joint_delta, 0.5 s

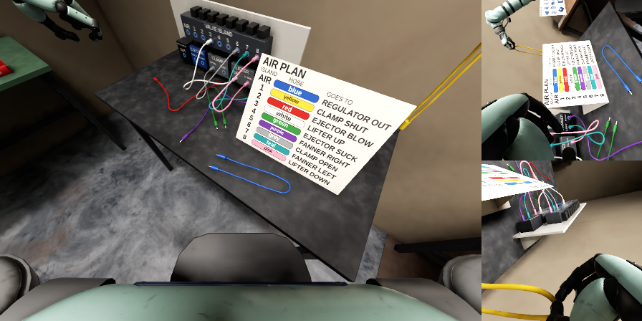R joints 62 93 -15 76 129 -96 -27, 513 -508 414, 43 -32 -84, 63 78 3, 0, tips 15 31 91, 16 44 92, 5 38 53. L joints 70 82 -23 96 150 -102 -27, 477 289 376, 42 -1 -91, 0 100 -1, 12, tips 14 -22 90, 14 -57 91, 6 -36 62. Torso joints 255. Base. Head 0 52. Camera 124 -1 517, 52 0 -85, 0 -100 0

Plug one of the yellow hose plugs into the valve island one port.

R326685527554631623432501t503518488i504484487 L498499500500499501499501t500500500i500500500m500500500 T501 B500500500
